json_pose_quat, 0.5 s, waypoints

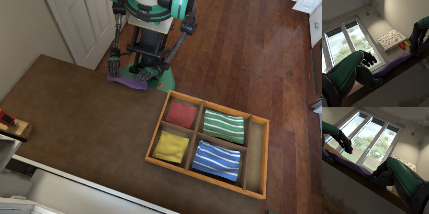R 423 -78 745, 85 38 -38, 35 15 93, 0, tips 15 35 127, 20 51 126, 2 50 127, -13 48 122, -28 49 109. L 429 77 754, 85 -38 -38, -34 16 -93, 56, tips 15 -11 124, 21 -82 125, 4 -83 125, -12 -83 122, -28 -84 110. Base. Camera 1098 355 1764, -47 -8 -88, -30 95 7
{"right": {"position": [0.423, -0.078, 0.745], "rotation": [0.304, 0.452, 0.696, 0.467], "gripper": 0.000, "thumb": [0.015, 0.035, 0.127], "index": [0.020, 0.051, 0.126], "middle": [0.002, 0.050, 0.127], "ring": [-0.013, 0.048, 0.122], "little": [-0.028, 0.049, 0.109]}, "left": {"position": [0.429, 0.077, 0.754], "rotation": [0.306, -0.451, 0.697, -0.467], "gripper": 0.056, "thumb": [0.015, -0.011, 0.124], "index": [0.021, -0.082, 0.125], "middle": [0.004, -0.083, 0.125], "ring": [-0.012, -0.083, 0.122], "little": [-0.028, -0.084, 0.110]}, "base": [0.000, 0.000, 0.000]}

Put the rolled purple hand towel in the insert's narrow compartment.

{"right": {"position": [0.426, -0.078, 0.746], "rotation": [0.306, 0.451, 0.695, 0.469], "thumb": [0.018, 0.069, 0.115], "index": [0.019, 0.037, 0.120], "middle": [0.004, 0.041, 0.122], "little": [-0.028, 0.050, 0.109]}, "left": {"position": [0.426, 0.077, 0.750], "gripper": 0.044, "thumb": [0.015, -0.018, 0.124], "index": [0.021, -0.077, 0.125], "middle": [0.004, -0.078, 0.125], "ring": [-0.012, -0.078, 0.122], "little": [-0.028, -0.080, 0.109]}}
